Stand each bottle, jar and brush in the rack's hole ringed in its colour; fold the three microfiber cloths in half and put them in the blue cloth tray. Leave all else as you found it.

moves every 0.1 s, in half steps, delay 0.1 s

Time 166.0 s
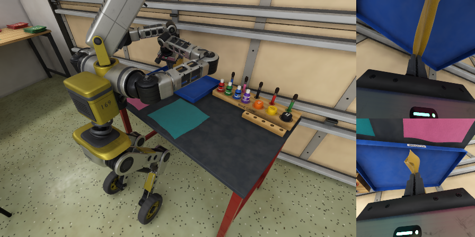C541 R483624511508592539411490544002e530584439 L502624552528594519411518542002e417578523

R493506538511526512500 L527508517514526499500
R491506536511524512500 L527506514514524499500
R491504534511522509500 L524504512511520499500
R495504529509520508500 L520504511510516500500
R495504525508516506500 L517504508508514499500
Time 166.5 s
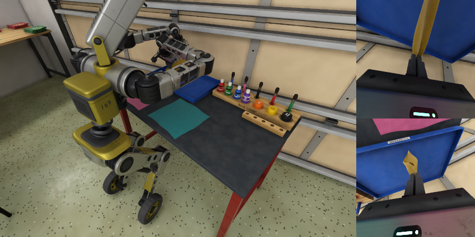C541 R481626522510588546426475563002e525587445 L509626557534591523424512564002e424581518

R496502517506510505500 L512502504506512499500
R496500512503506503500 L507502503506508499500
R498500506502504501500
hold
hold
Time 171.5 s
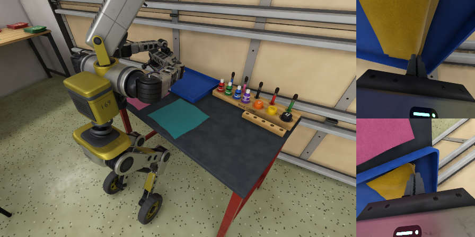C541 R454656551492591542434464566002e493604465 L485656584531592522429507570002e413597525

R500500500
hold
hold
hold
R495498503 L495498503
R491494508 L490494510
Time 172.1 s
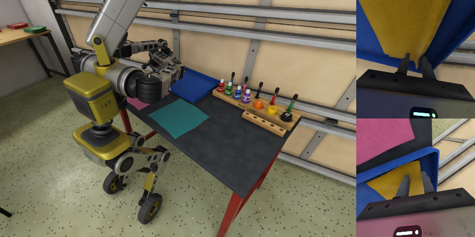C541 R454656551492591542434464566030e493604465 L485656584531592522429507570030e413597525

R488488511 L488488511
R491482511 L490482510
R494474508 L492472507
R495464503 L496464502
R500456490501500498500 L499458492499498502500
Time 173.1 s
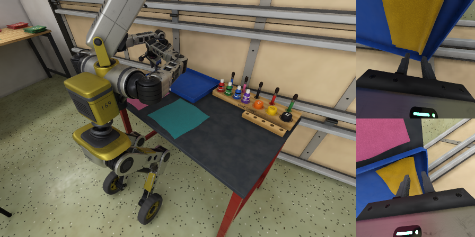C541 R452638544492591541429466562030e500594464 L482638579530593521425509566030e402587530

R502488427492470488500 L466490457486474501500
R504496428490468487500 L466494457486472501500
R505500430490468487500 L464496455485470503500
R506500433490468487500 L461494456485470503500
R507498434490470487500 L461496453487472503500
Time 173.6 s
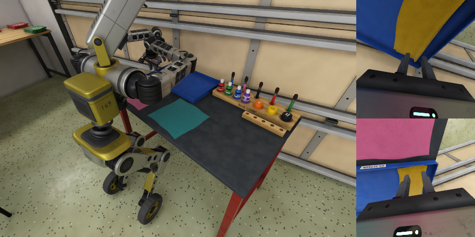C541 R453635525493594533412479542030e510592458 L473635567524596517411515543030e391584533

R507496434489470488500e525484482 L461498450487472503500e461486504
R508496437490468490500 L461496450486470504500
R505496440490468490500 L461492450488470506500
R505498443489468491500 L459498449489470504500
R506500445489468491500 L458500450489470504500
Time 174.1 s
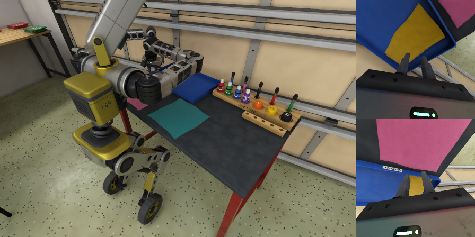C541 R455634510495597524402491518030e516590454 L463634555517598512403515518030e383581534

R505504450491470492500 L457502455489470504500
R502508456492470494500 L457504458491472505500
R502510463492470494500 L456508459492472504500
R499512466492470494500 L455512461492472504500
R498512470494472495500 L452512464492470504500
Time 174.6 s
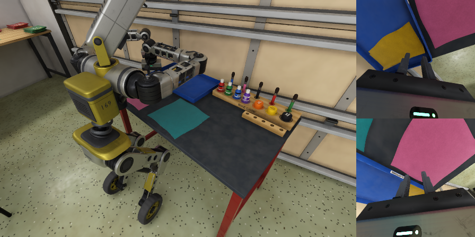C541 R456635497496599515401498490030e519590451 L452635543511599508401512490030e373581534

R497512472494472495500 L454514465493470502500
R496512473494472495500 L453514462495472503500
R495512478494470495500 L453516459493472505500e464498494
R496512479495470496500 L453514459493472505500
R494514479495472496500 L453512459495472503500
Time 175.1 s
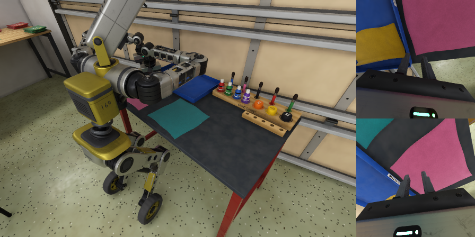C541 R456639490498600509407501463030e520591451 L439638532507600505408508463030e363582532

R495514481494472498500 L453512457495472503500
R494512482493472497500 L456512456495472503500
R494512482494472498500 L459512459496472505500
R493512484494476498500 L463510463496474505500
R494510488496480499500 L470510468496480505500
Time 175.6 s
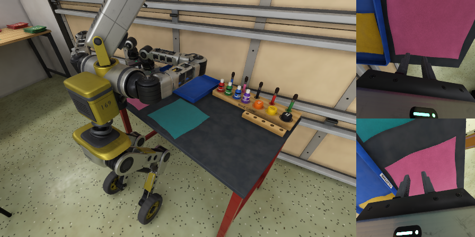C541 R454642485499600503420501440030e519592451 L427642521503600502420504439030e354583530

R495506491496484499500e497496503 L476508473497484503500
R495504493497488500500 L482506481499488502500
R495504496498492499500 L487504487499492502500
L493502492
R500500500500498500500
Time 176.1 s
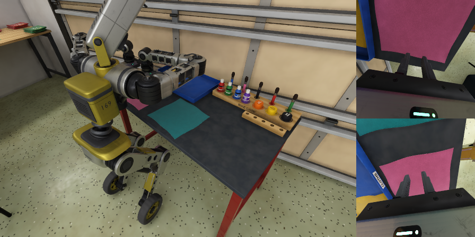C541 R453644482500600500429500429030e518592452 L421643514500600501430501429030e350585529

hold
R500500500
R500502500500500500522 L500502500500500500522
R500512500 L500512500
R501526498 L502524501e503502503
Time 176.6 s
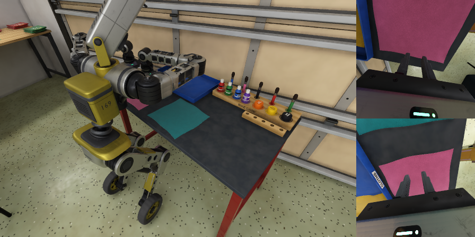C541 R453644482500600500430500429042e518592452 L420644514500600500430500428039e350585529

R500540500 L502538501
R500548500 L500546500
R502550501 L497550500
R502544501 L499544502
R500534500 L500532500
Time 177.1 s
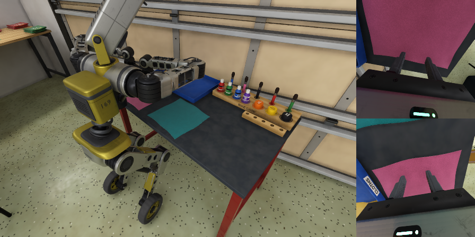C541 R453655482500600500430500429052e518597451 L420654514500600500430500428052e351588529

R498522499 L500522500
R500516500 L500516500
R500514500 L500514500
R500512500 L500512500
R499510502 L500512500
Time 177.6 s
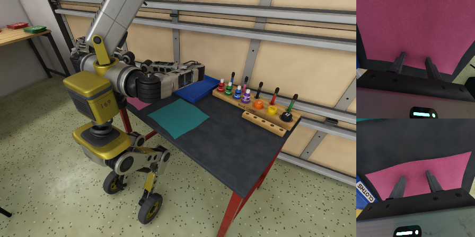C541 R453661482500600500430500429052e518601451 L420660514500600500430500428052e351591529

hold
hold
hold
R500510500500500500497 L500508500500500500497
L500508500500500500508
R499510502500500500497
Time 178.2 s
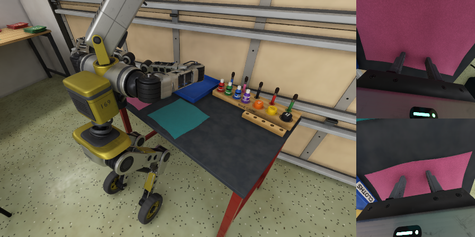C541 R453661482500600500430500429050e518601451 L420661514500600501430500428052e352591530

L500506500498500499508
R502510501500500500497
L500508500500500500508
R502510501500500500497
L500508500500500500508
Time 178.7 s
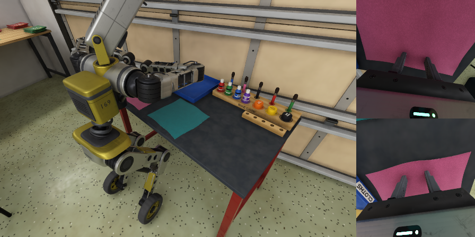C541 R453661482500600500430500429044e517601451 L420661514500600501430500428048e352591530

R502510501500500500497
L500506500498500499508
R500510500500500500497
L500508500500500500508
R500510500500500500497
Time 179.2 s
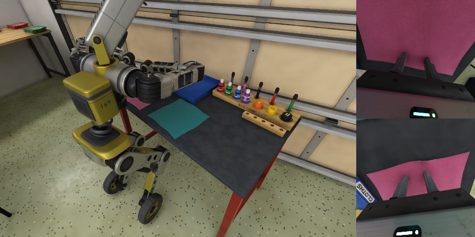C541 R453661482500600500430500429040e517601451 L420661514500600500430500428044e352591529

L500508500500500500508
R502510501500500500497
L500508500498500499508
R502510501500502500497
L500508500500500500508
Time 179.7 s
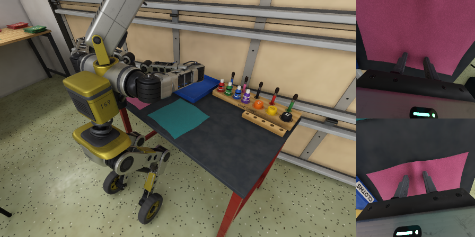C541 R453661482500600500430500429034e517601451 L420661514500600500430500429042e352591529

R502510501500500500497
L499508502500500500508
R502510501500500500497
L500508500498500499508
R502510501500500500497
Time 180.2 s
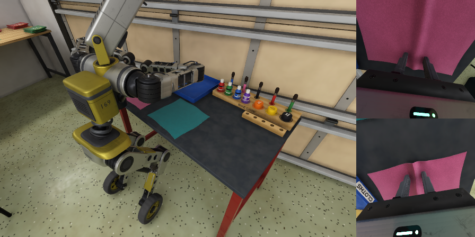C541 R453661482500600500430500429030e517601451 L420661514500600501430501429040e352591529

L500508503500500500508
R503510500500500500497
L499508502500500500508
R502510501500500500497
L500508500500500500508
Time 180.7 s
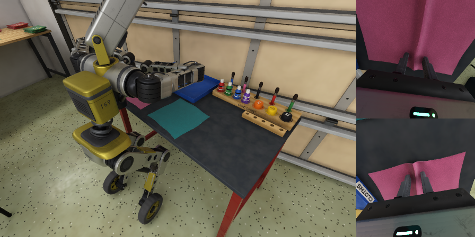C541 R453661482500600500430500429026e518601451 L420661514500600501430501429036e352591529

R503510500500500500497
L500508500500500500508
R501510498498500499497
L500508503498500499508
R502510501500500500497
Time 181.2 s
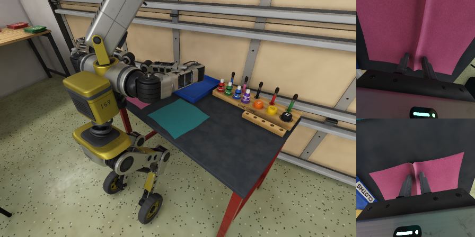C541 R453661482500600500430500429020e518601451 L420661514500600501430501429034e352591530

L500508500500500500508
R503510500500500500497
L500508500499500502508
R503510500498500499497
L499508502500500500508
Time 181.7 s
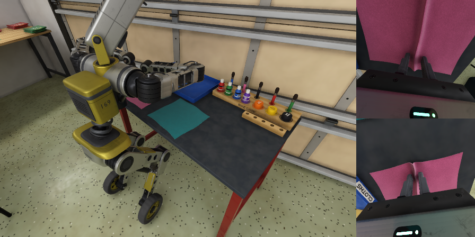C541 R453661482500600500430500429016e518601451 L420661514500600500430500429030e352591530

R502510501500500500497
L500508500500500500508
R501510498500500500497
L500508500498500499508
R503510500500500500497
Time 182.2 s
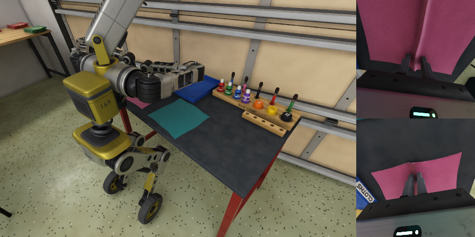C541 R453661482500600500430500429009e518601451 L420661514500600501430501429027e352591530

L499508502500500500508
hold
L500508500499500502508
hold
L500508500500500500508
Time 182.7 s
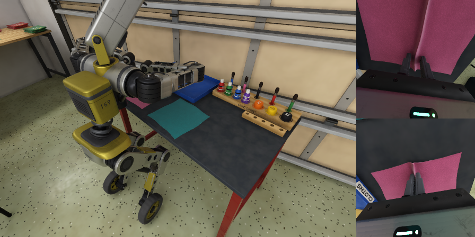C541 R453661482499600501430500429003e518601451 L420661514500600500430500429024e352591530

hold
L498508499498500499508
hold
L499508502499500502508
hold
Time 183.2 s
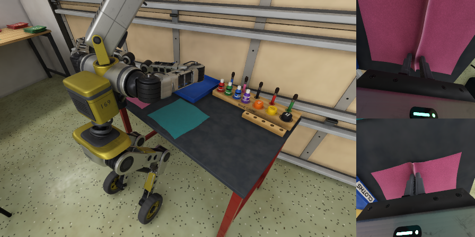C541 R453661482499600501430500429003e518601451 L420661514501600500430501429021e351591529

L500508500500500500508
hold
L498508499500500500508
hold
L499508502497500500508
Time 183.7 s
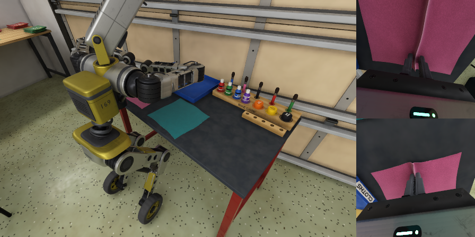C541 R453661482499600501430500429003e518601451 L420661514500600501430501429017e352591530

hold
L499508502500498500508
hold
L498508499499500502508
hold
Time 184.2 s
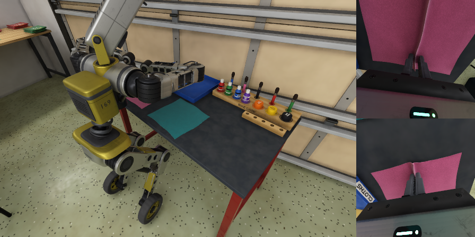C541 R453661482499600501430500429003e518601451 L420661514500600501430501428014e352591529

L498508499500500500508
hold
L498508499499500502508
hold
L500508500498500499508
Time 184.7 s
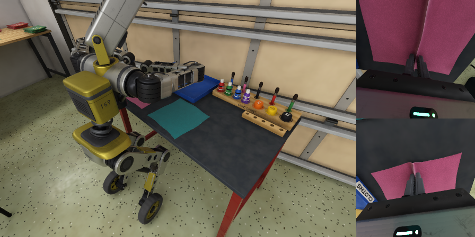C541 R453661482499600501430500429003e518601451 L420661514500600501430500428011e352591530

hold
L500508500500500500508
hold
L499508502499500502508
hold
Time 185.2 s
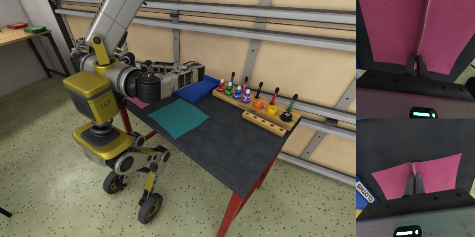C541 R453661482499600501430500429003e518601451 L420661514500600501430501428008e352591529

L500508500500500500508
hold
L498508499500500500508
R501508498498500499497 L498506499497500500506
L497504500497500500506
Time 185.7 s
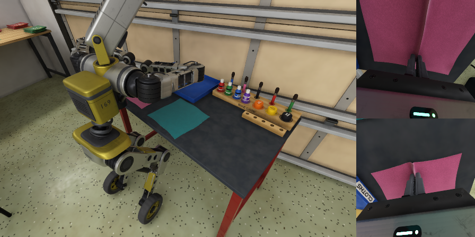C541 R453661482499600501430500429003e518601451 L420661514500600501430501428005e352591530

R500502500 L497500500499500502506
R500496500500500500506 L498494499500500500506
R501488498 L500486500
R501480498 L499480502e499486502
R500478500 L499478502
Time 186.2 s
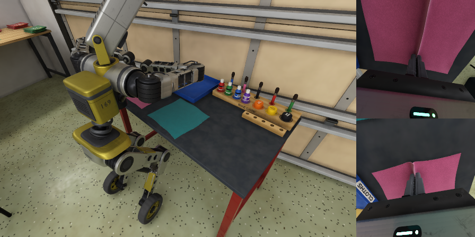C541 R453660482500600500430500429002e518601451 L420660514500600500430500428002e351591529

R502478501 L500478500
R501472498 L500470500
R501460498 L500460500
R501452498 L500452500
R500448500 L498448499
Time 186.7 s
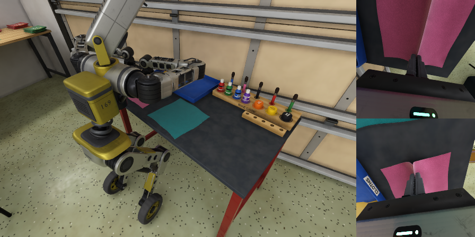C541 R453652482500600500430500429002e518597452 L420652514501600500430501428002e350587529

R499446502 L498446499
R497444500 L500444500
R498446499 L500446500
R501446498 L500446500
R503446500 L500448500e501474496
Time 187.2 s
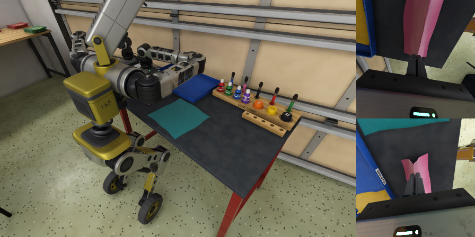C541 R452637482500600500430500429002e518589452 L420637514501600500430501428002e349582528

R502448501e497466500 L499450502
R500456500 L499456502
R500466500 L502466501
R500480500 L502480501
hold
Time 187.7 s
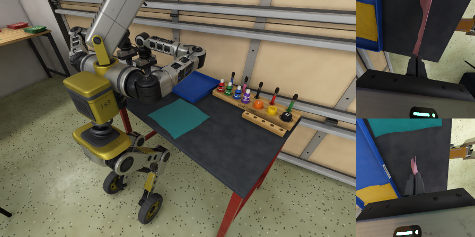C541 R453625482500600500430500429002e517582452 L420624514501600500430500428002e349576527

L500498500
L500500500
hold
hold
hold
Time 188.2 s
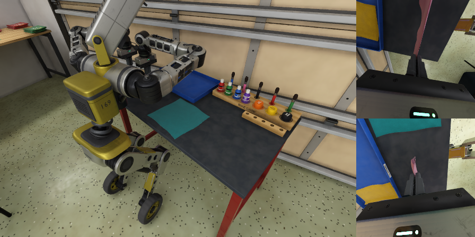C541 R453624482500600500430500429002e517581452 L420623514500600500430500428002e350576527

hold
B500500495
B500500482
B500500464
R503500500 L503500500 B500500449
